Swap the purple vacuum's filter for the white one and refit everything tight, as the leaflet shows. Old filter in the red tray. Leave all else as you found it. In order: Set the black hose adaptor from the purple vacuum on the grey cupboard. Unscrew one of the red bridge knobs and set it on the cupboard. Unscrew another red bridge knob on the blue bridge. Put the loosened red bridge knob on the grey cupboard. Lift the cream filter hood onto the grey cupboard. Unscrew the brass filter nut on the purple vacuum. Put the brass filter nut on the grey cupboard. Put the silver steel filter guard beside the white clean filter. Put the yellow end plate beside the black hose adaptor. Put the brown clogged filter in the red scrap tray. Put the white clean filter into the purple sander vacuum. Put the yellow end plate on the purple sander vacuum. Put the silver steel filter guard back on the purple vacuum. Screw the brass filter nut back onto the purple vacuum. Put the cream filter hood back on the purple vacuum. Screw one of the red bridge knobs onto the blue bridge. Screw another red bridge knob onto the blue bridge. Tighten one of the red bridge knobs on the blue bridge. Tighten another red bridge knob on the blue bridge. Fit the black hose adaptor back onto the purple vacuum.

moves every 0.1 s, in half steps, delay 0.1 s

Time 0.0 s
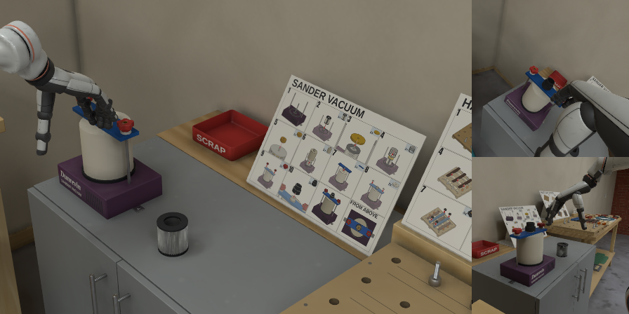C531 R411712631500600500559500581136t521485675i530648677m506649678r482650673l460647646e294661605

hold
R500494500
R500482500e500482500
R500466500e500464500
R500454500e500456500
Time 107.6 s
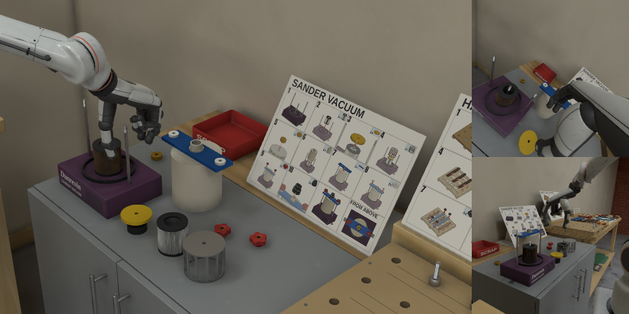C531 R444716633500600500564500577080t521516677i534617678m509617678r486557593l470556584e326631605

R456474587502490500500i500499500
R454502589502490502500
R454530589502490502500
R457550583502490500500
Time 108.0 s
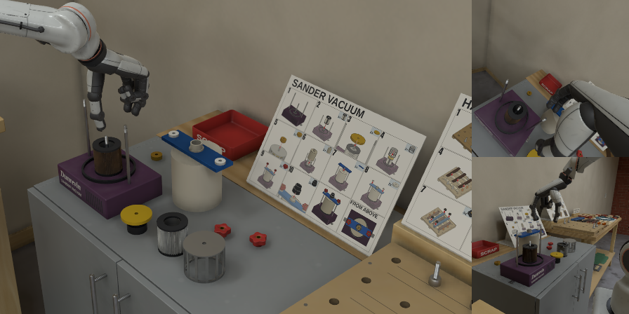C531 R434709650500600499558501581079t521516677i534617678m509617678r486557594l470555584e319631604

R462568572502492500500
R468578558502492500500
R479574538
R489562519504496499500
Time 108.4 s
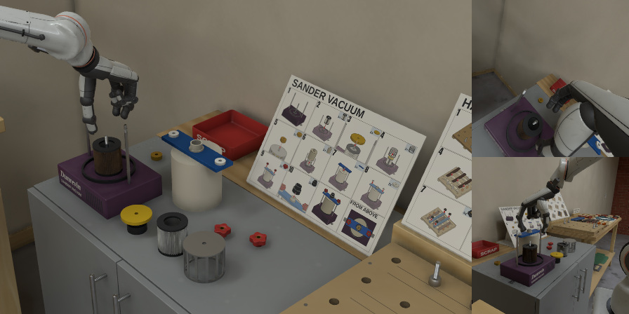C531 R426722666500600499552501585079t521516677i534616678m509617678r486557594l470555584e320631603

R495542505
R498526500502500500500
R500512498
hold
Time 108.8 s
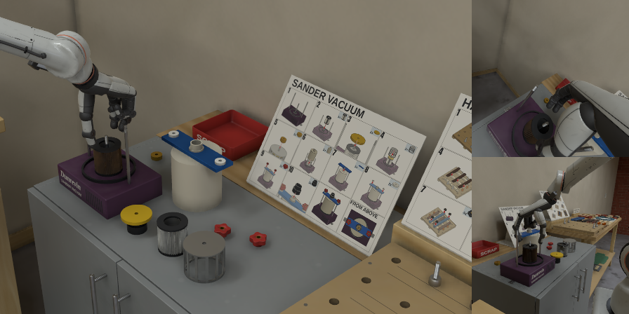C531 R425732669500600500551500586079t521516677i534616678m509617678r486557594l470555584e323631604

hold
hold
hold
R500512500
R500526500
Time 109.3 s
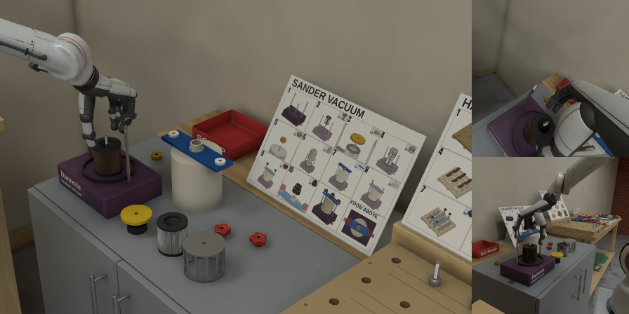C531 R425733669500600500551500586079t521516677i534616678m509617678r486557594l470555584e323631604

R498538500
R498538500t500503500i500497500m500497500
R498532498t500505500i500495500m500495500
R500518498i500495500m500495500
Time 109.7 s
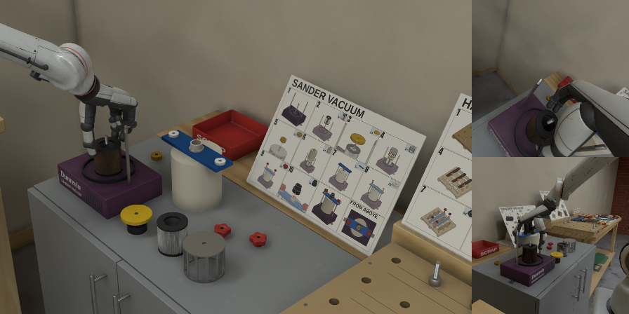C531 R425740669500600500551500586078t522517677i534616678m509617678r486557594l470555584e326631605

R500508500t500504500i500495500m500495500
Rt500504500i500495500m500495500
Rt500504500i500495500m500495500
Rt500499500i500499500m500499500
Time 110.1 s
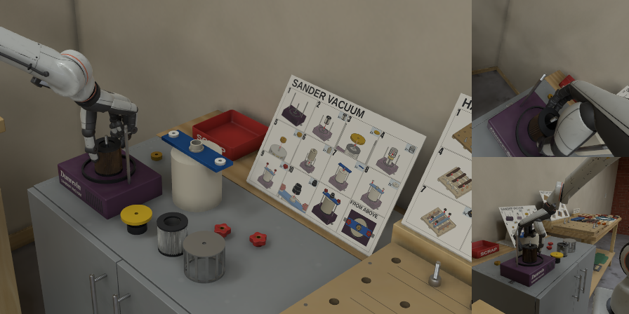C531 R425742669500600500551500586066t522522677i534609678m509610678r486557594l470555584e327631605

Rt500505499i500498499m500498499r500500499l500500499
Rt500511498i499495499m500495498r500500496l500500497
R498496498t501516498i499493499m500493498l501501496
R500480498r500500496l501501496
R500462500t501515498i499492499m500492498r500500496l501501496
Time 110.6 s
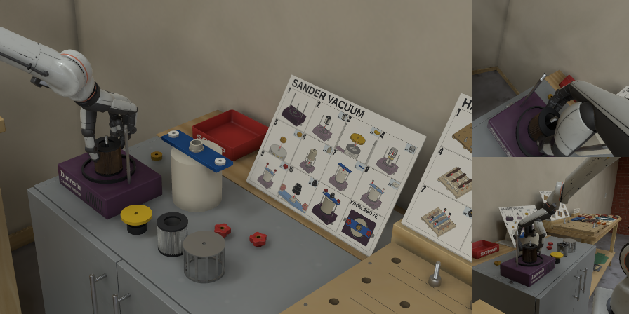C531 R425742669500600500551500586063t522524676i534608678m509609678r486557590l470556581e327631605

R500436500r500500496
R500414500r500501496l500501497
R500402500r500501496l500501497
R502408500
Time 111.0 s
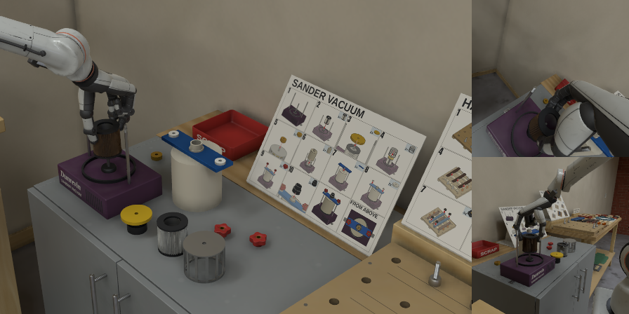C531 R425725669500600500551500586063t522524676i534608678m509608677r486558584l470558576e320631603

R507422505r499501496l500501497
R515446512500502500500
R536468531500506500500
R560484550500510502500r500502498l500501499
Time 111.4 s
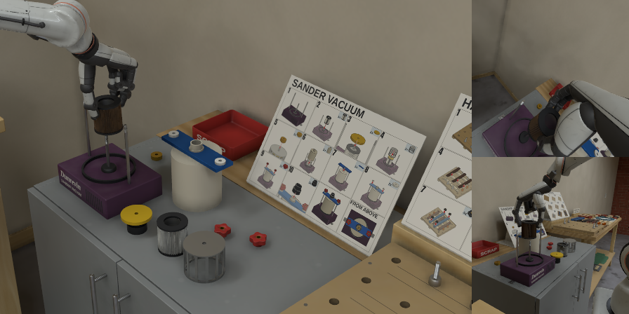C531 R427713671501600500552499585063t522524676i534607678m509608677r486558581l469559573e319631602

R576500565500512502500
R580510567500512498500
R580516567500512498500
R582520569502512498500
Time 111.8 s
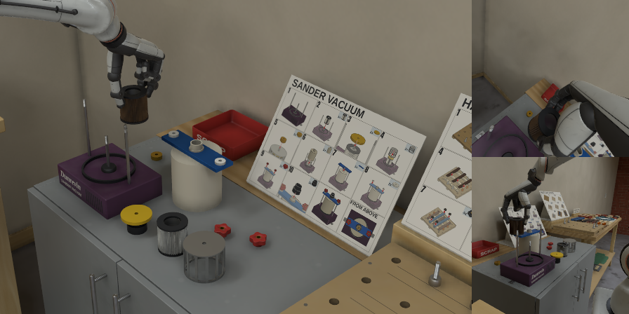C531 R443713685499600499560501580063t522524676i534608678m509608677r486560580l469560572e335631609

R580524567503512496500
R580524567503512496500
R580526567503514496500
R580530567503514496500
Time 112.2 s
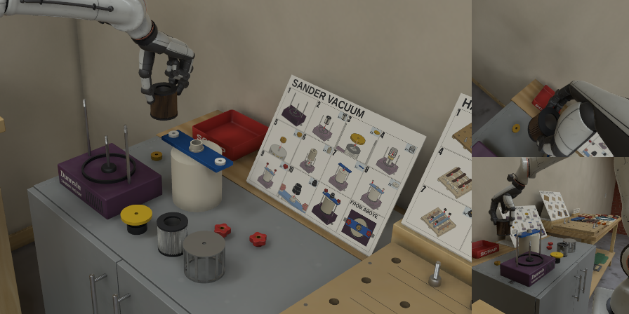C531 R463719701498600499568502574063t522524676i534608678m509608677r486560580l469560572e357639623

R578532565501512496500
R576534565501512494500
R574536564503512494500
R574540562503512496500
